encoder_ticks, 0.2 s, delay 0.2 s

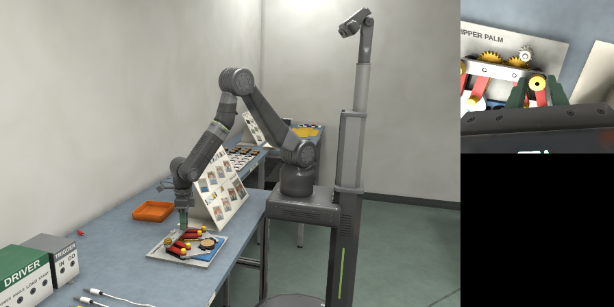R joints -50 53 87 0 40 34, 432 350 61, -1 0 -100, 28 -96 0, 36. Torso joints 534. Base. Camera -125 1458 644, 31 -92 -24, -95 -32 0
1475,2651,3038,2052,2503,2430,36,534,0,0,2048

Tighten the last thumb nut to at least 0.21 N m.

1474,2653,3036,2049,2507,1945,36,534,0,0,2048
